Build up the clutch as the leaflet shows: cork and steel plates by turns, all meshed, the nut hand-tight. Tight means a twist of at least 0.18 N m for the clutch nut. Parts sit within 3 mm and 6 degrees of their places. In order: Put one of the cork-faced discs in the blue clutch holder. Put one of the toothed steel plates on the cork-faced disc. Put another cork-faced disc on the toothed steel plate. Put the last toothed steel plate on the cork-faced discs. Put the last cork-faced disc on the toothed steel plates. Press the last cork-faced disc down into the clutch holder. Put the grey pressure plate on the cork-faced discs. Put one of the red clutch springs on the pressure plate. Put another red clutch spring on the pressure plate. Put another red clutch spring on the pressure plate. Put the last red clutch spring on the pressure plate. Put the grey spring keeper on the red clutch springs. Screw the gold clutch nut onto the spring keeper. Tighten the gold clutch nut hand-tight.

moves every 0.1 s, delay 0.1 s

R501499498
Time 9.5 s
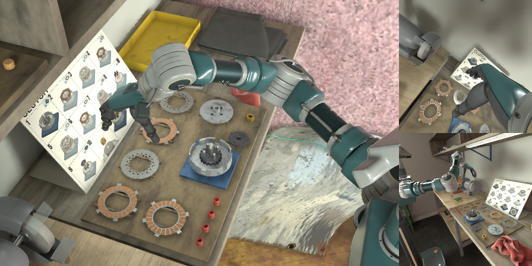C546 R465683429500600500406500534096t515488623i521606624m504606625r487607622l472604602e550674460

B498496500
B493488500
B487479500
B485476500
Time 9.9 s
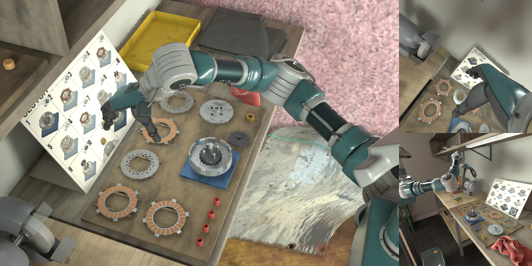C546 R466683430500600500406500534096t515488623i521606624m504606625r487607622l472604602e551674462

B490484500
hold
hold
hold
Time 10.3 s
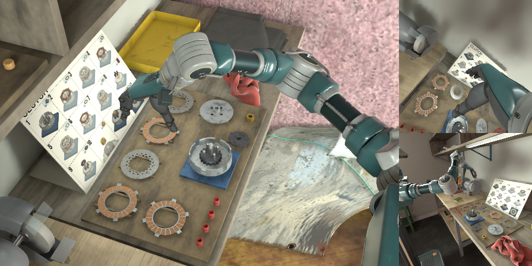C546 R472683435500600499406500534096t515488623i521606624m504606625r487607622l472604602e556674466

hold
hold
R504499502
hold
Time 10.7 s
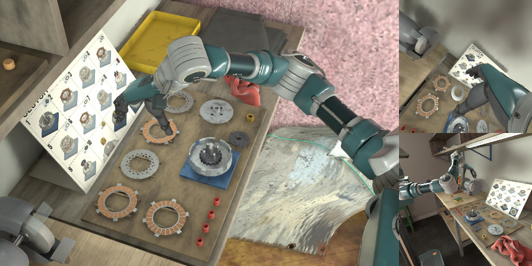C546 R472683435500600500406500534096t515488623i521606624m504606625r487607622l472604602e557674466

hold
hold
hold
hold
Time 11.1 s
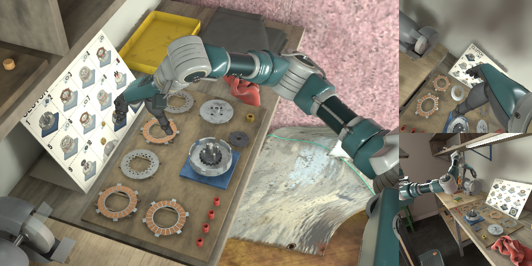C546 R472683435500600500406500534096t515488623i521606624m504606625r487607622l472604602e557674466

Ri499500500m500490500r500497501
Ri497500500m500466493r500476499l501488505
Ri495500500m501445471r501442481l505457504
Ri495500500m502450457r502439455l507437481
Rm502472461r502460450l505449457
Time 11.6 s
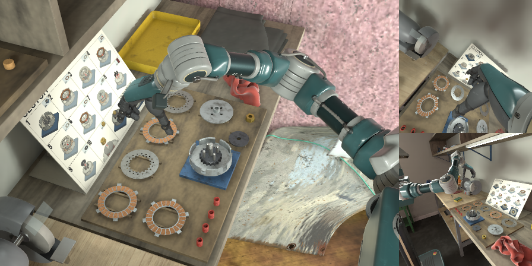C546 R472683435500600500406500534080t515488623i517605624m505560609r487564614l475576609e557674466

Rm501491479l503476457
Rm501498492r501499488
Rm500499494r501500497l501501491
Ri500498501r501501495
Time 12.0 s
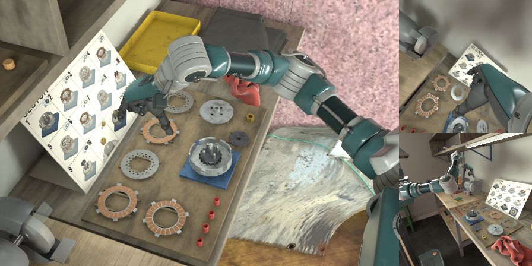C546 R472683435500600500406500534072t515488623i515605624m506544578r490539571l479538563e557674466

R501504503500502500500t500506502i500488502m500500497l500501497
R502511510500504500500t500511502i500483499
R503521520500507500500t500511501i500486497
R503529528500510500500t500511499i500490490
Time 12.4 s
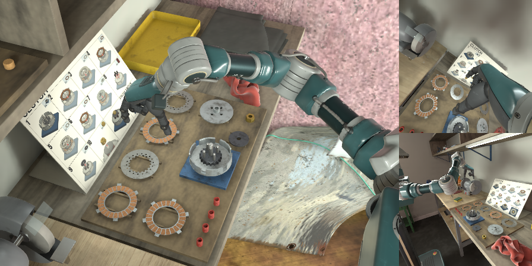C546 R472687439500600499408500538054t515497625i515589624m506543574r491540566l479539560e559676468

R503534534500513500500t500508496i501490484
R504537536500514500500t500509491i501489486
R504538537501514500500t500512483i500497492
R504538538501514500500t500510486i500497498
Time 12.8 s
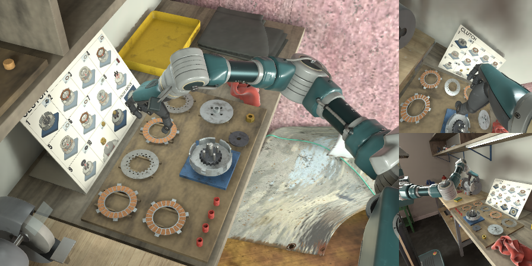C546 R473702454500600499416500555035t516510616i516577608m506543574r491540566l479539560e566683472

R504538538501514500500t500508493
R504538538500514500500t499504504i501491498m500500499r500500499l500500499
R504538538500514500500t500501499i500498500m500501500r499500500l501500500
R503538538501514500500t500501498i500498499m499500500
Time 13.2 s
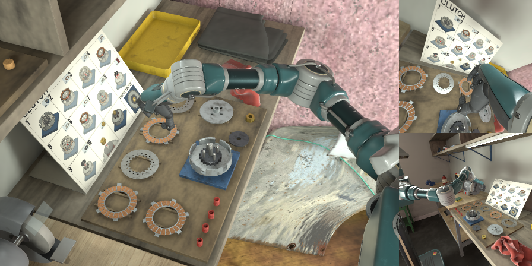C546 R474715468500600499427500568025t515517611i517572607m506543574r490540566l479539559e570687474

R504539538501514500500t501511493i501492497m500500498r500500498l500500498
R504538538501514500500t500498498i500502500m500499500r500500501l500499500
R504538538501514500500t501501499i500502501m500500501r500500501l500500501
R504538537501514500500t500496500i499506502r500500501l500500501
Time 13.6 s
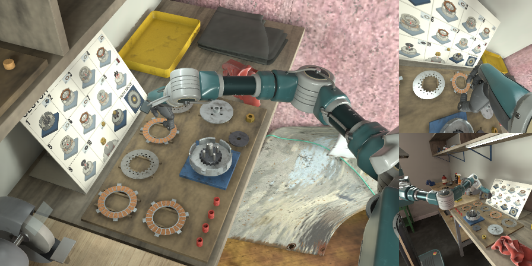C546 R475731484500600500442500581020t516521606i517570606m506543573r490540565l479539559e572692474

R503540528500514500500
R502541515500513501500
R501539503501509501500
R501532499
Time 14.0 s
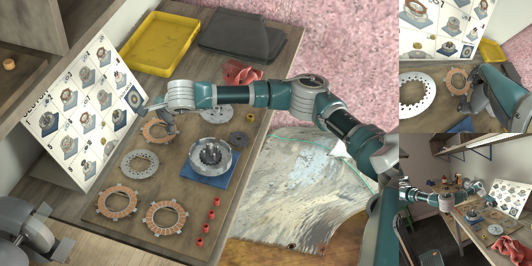C546 R476748494500600499458501591024t516519606i517574607m506544575r490540566l478539559e571698473

R500519498
R501507499
R501501499
hold
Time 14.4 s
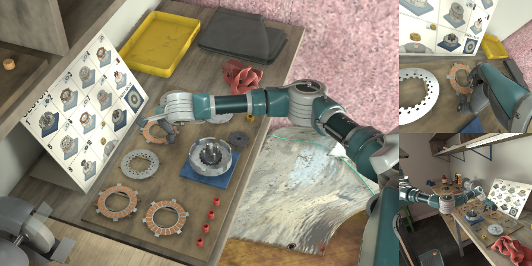C546 R476755494500600500459500591024t516519606i516574607m506544575r490540566l478539559e570701472

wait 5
R501498497
hold
R501498498
hold
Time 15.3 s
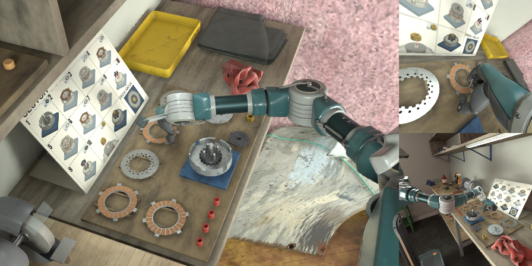C546 R476755494500600500459500591024t516519606i517574607m506544575r490540566l478539559e571701472

hold
R501501499
R501509499
R501519499
R501523499
R501520499
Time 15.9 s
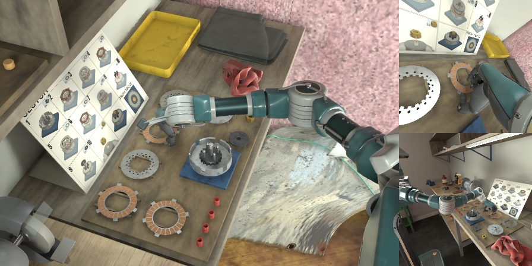C546 R476760494500600500459500591024t516519606i516574607m506544575r490540566l478539559e570704471

R501512498
R501504498500500500500
hold
hold
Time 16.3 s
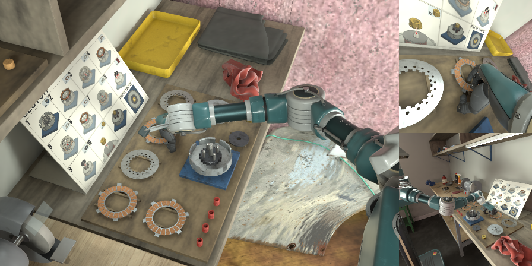C546 R476764494500600500459500591024t516519606i516574607m506544575r490540566l478539559e570705470

hold
Rt501504500i501495500
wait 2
Ri500495500
Rt500503500
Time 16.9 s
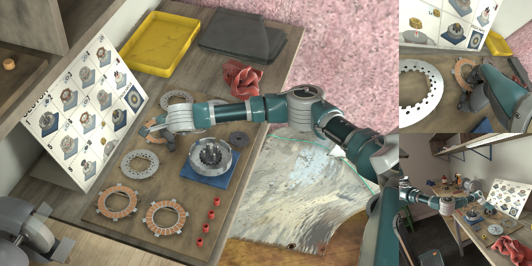C546 R476764494500600500459500591018t517523606i517569607m506544575r490540566l478539559e570705470

Ri499500500
Rt500503500i500501500
Rt501503500
Rt501503500
Rt501503500
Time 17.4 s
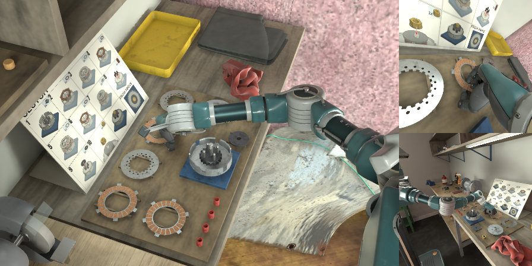C546 R476764494500600500459500591014t517527606i517569608m506544575r490540566l478539559e570705470

Rt500503500
hold
Rt499498500i500499500
Rt500500499i501496499m500500498r500500499l501500499
Rt500501499m500500497r500500497l501500498
Rt500503499i500495498l501500497
Rt500504499i500494498m501500497r500500497
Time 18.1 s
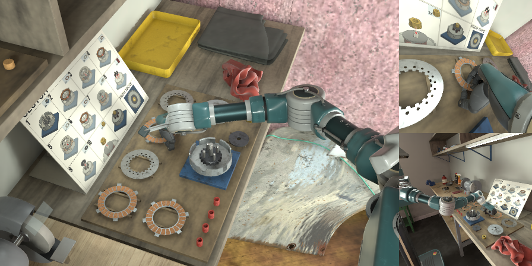C546 R476764494500600500459500591012t517529606i518568608m506544573r490540565l479539559e570705470

Rt500502500i500496499m501500497r500500497l500500497
Rm500500497r500500497
R501498498m500500497r500500497l500500498
R501496498t501503499i501495498m500500497r500500497l501501498
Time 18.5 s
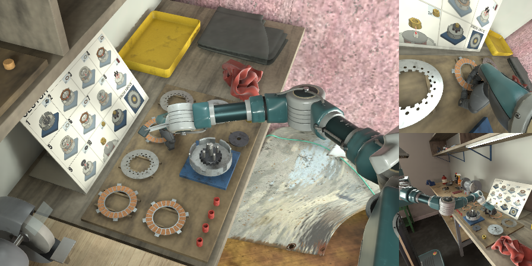C546 R476764494500600500459500591010t517530606i517567608m507544569r490540561l479539555e570705470

R500491499i501494497m500500497l501501498
R500484499t500504498m500500497r500501498l500501498
R500478499i501495498m500500497
R501481499500500500500t499502499i500498499m500501498l500501499
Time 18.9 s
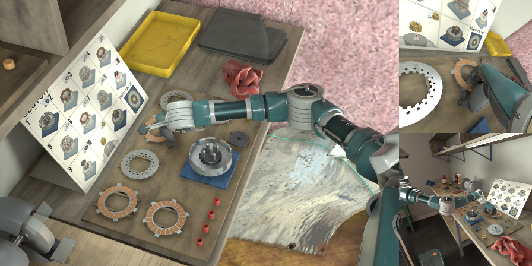C546 R476761494500600500459500591010t518530606i517566607m506544566r490540558l479540553e570704471

R501489499m500501500r499502499
Rt500501499r499502500
Rm500500502l500500501
Rt501503499r500500501
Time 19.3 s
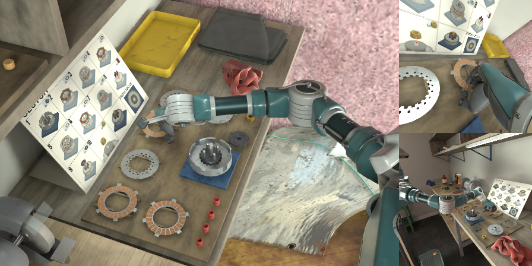C546 R476756494500600500459500591011t517529606i517566607m506545564r490542557l479541552e570702471

R501497499
R502488498501501500500
R504478495502502501500
R509473488506507502500
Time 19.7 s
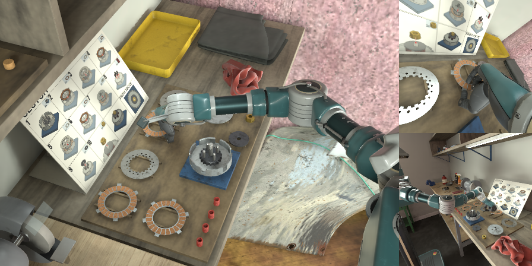C546 R476755494500600500459500591011t517530606i517567607m506544566r490542558l478541553e571701472

R516474480510512502500
R521480473512515502500i501496499
R524487470512516502500t500503499
R526492469512516502500t500504499i501495499m500500499r500501499l500500499e495500498
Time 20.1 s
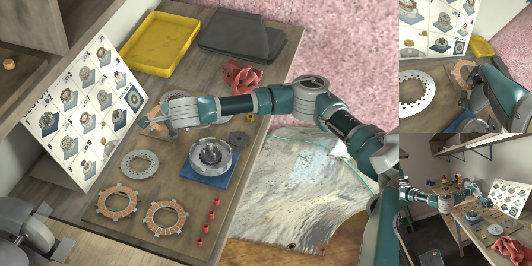C546 R482745488498599511473488595011t518530606i517567607m506544566r490542558l478541553e572699473

R526494468513516502500t500505498m500500498r500501498e492494498
R526494468513516502500i501494497e488489497
R525494468512515501500t501507498i501493497m500500498l500501499e482482495
R521495472510512501500e478465494
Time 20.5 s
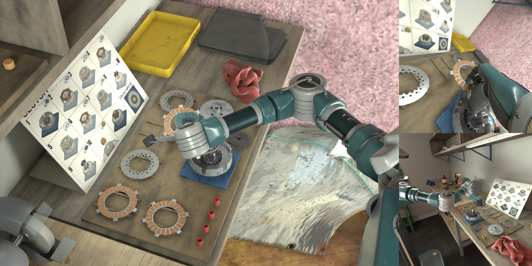C546 R492742477498596529495471596011t517530606i518566608m506545564r490543557l478541552e570697472

R517496478508510501500e475450492
R516496482507510501500
R517498481507511500500
R520504476509513501500e462453470
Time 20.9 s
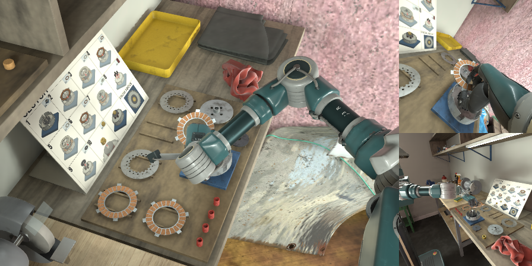C546 R499741468501592540510460591011t518530606i518566608m506544563r490543556l478542551e561682469

R519509478510513501500e459459464
R514515485508511501500e469484472
R507517493505507500500
R503511498502503500500t500506497i501494498
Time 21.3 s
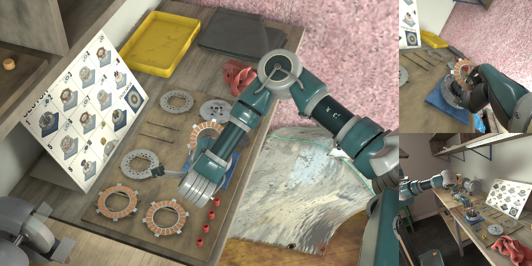C546 R506745461507586551525449583011t518530606i518566608m506544563r490543556l478542551e547670457

Rt500504498i501496499m500501500
R501499498t499503498i500497499m500500501
Rm500500502r500500501l501499501
Rr500499502
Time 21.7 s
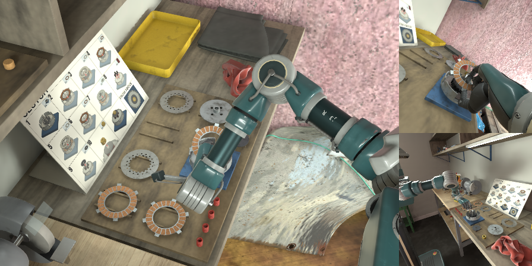C546 R507747461508586551526449582011t518530606i518566608m506545563r490543556l478542551e546670457

Rm500500502l501499502
hold
hold
R500506498504498503500
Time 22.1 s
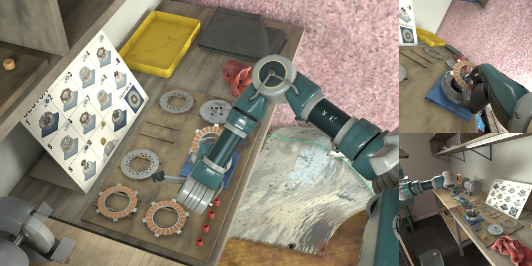C546 R507747461508586551526449582011t517529606i517566608m506545566r490542558l479541553e546670457

R499513497507496506500
R499517497506496505500
R500514498
R501508499
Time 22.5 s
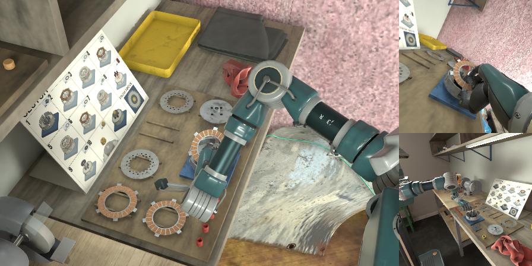C546 R506751461501582557526445579011t517529606i517566608m506545566r490542558l479541553e544674455

hold
hold
Rt501502499i501498499
R500500498t500501500i500499500
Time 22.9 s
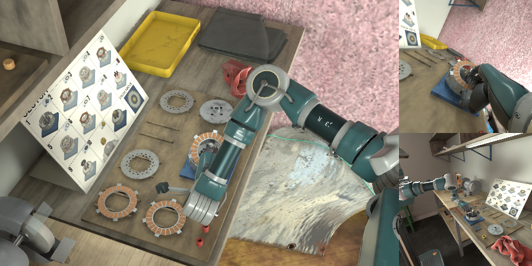C546 R506754461501582557526445579011t517529606i517566608m506545566r490542558l479541553e544675455

Rt500499500i500501500
Rt499498500
Rt500497500i500502499
Rt499497500i499503500
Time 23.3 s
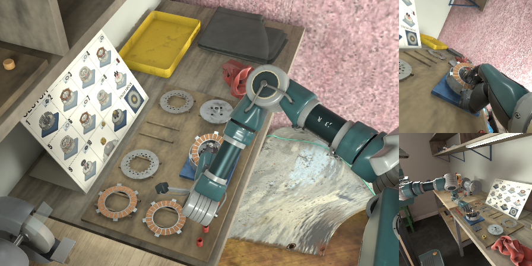C546 R506754460501582557526445579012t517529606i517567608m506545566r490542558l479541553e543675455

Rt499495500i499504500m500499503r500500502l500500502
Rt500496500m500499505
Rm500500506
Rm500500505r500500502l500500502
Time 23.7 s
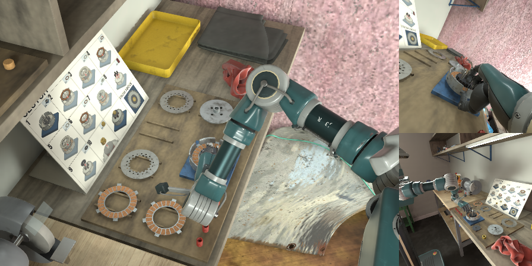C546 R506754460501582557526445579019t516524606i517571608m506544568r490542560l478541555e543675455

hold
R501499499m500500502r500500502
R501498499r500500502l500500502
R501497499m500500501r500500502
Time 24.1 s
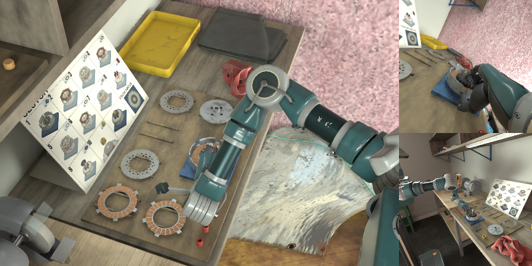C546 R506754460501582557526445579020t517523606i517571608m506544573r490542562l478541556e543675455

R501495499r500500502
R500490499
R500484499499500500500r500499501l501499501
R500480499496500500500r500499501
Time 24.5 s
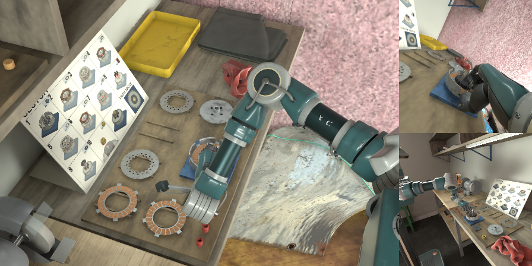C546 R506751461501582557526445579020t517523606i517571608m506544574r490542564l478541558e544674455

R501480500491500500500
R501481501487500500500r500499501l500499501
R501483502483500501500
R501483502482500501500
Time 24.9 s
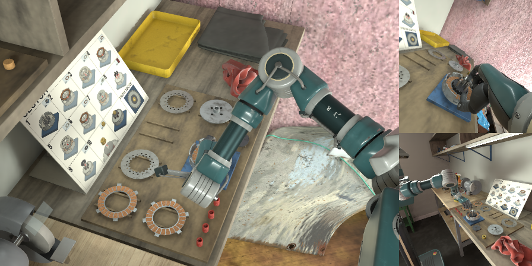C546 R506744461501589545526456586020t517523606i517571608m506544574r490540566l479539559e550668459

R501484501483500500500
R500489500489500500500
R500495499
hold
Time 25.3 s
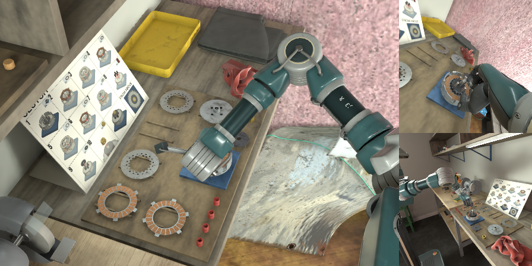C546 R506739461500596527526474593020t517523606i517571608m506544574r490540566l478539560e559663465

hold
hold
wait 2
R492504499499497500500t500499501i500501500
R482509500497493499500
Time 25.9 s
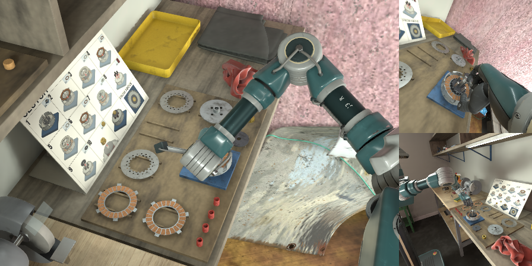C546 R506739461500596527526474593020t517523606i517571608m506544574r490540566l478539560e560663466

R471515500495489498500
R465518501493486498500t500499500
R461521501492484498500
R459521501492483499500
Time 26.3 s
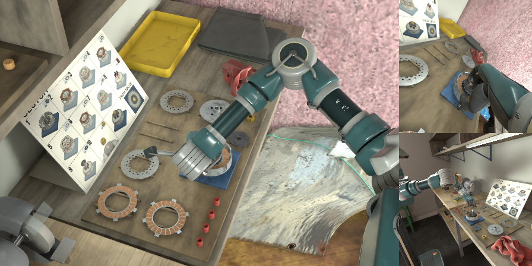C546 R496745461499598520513480597021t517522607i517572608m506544574r490540566l478539560e556665464

R458522501492483499500
R458522501492483499500
R459521501493484499500
R462519501493485499500
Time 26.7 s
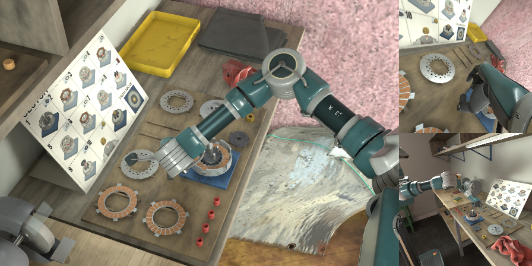C546 R479754461499600509490491599022t517521606i517572608m506544574r490540566l478539560e551671461

R469516500494487499500
R477512500496490500500
R487506499
hold
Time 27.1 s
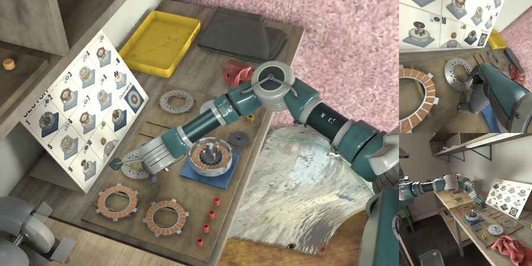C546 R465761462500600500471500596022t517521606i517572608m506544574r490540566l478539560e545677457

hold
R501499498500500500500
hold
hold
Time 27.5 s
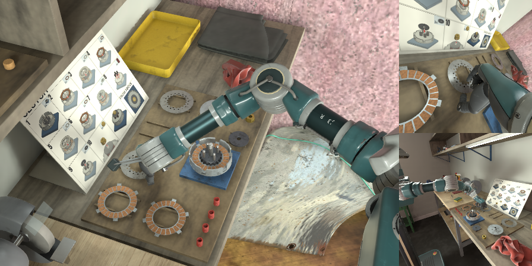C546 R464761462500600500471500596022t517521606i517572608m506544574r490540566l478539560e545677457

hold
R502504499500499500500
R502508500
R502510500
R501507500
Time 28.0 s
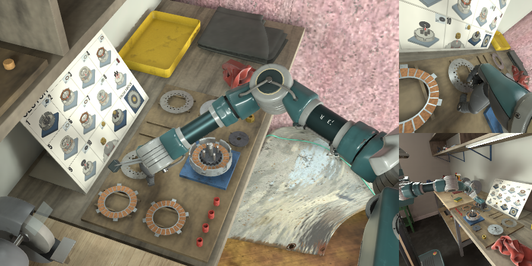C546 R465763462500600500470500595022t517521606i517572608m506544574r490540566l478539560e545678457

R501504499
hold
hold
hold
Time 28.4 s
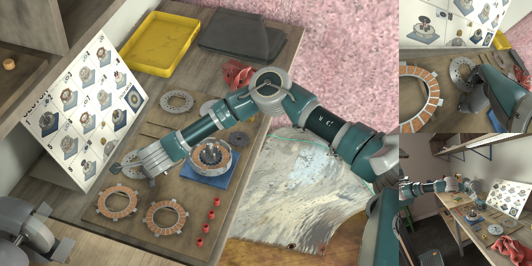C546 R465765462500600500470500595022t517521606i517572608m506544574r490540566l478539560e545679457

Rt501505500i501495500
R500499499
Ri500495500
Rt500502500i500494500
Rt500501500
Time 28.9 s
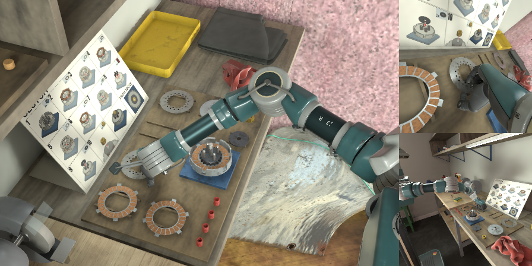C546 R464765462500600500470500595015t518526607i517567608m506544574r490540566l478539560e545679457

Rt500502500i500500499
Rt500502498i501496497m500500499r500500499l501500499
Rt500507496i502491495m500500497r500500497l501500497
R501499499t501511495i503487494
R501498499i502489495m500500497r500500497
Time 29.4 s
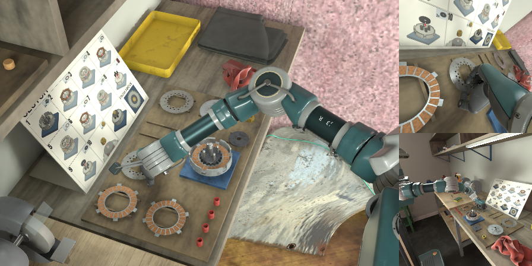C546 R464765462500600500470500595012t517527606i518564607m506544573r490540565l479539559e545679457

R501497499t501510497i501491497m500500497r500500497l501501497
R501493499t501506499i500494499m500500497
R500486499t501502500i500496500m500500497r500500497
R500479499t500500499i500497499r500501499l500501499
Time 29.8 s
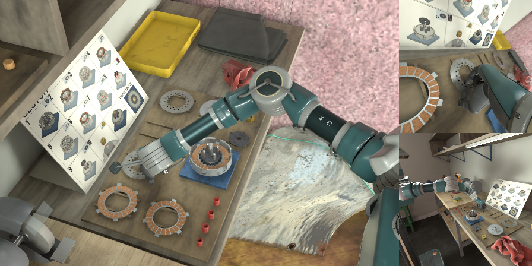C546 R465763462500600500470500595008t517530606i518563608m506544569r490540561l479540555e546678457

R500479498e501488500
Rt500500499m500500501r500501501l500500501
hold
R500500499500500500500
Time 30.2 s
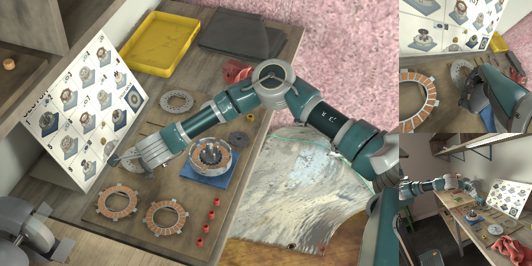C546 R464757462500600500470500595009t517529605i518562608m506544568r490541560l479540555e546675457

hold
hold
hold
R502489499
R505480499500499501500
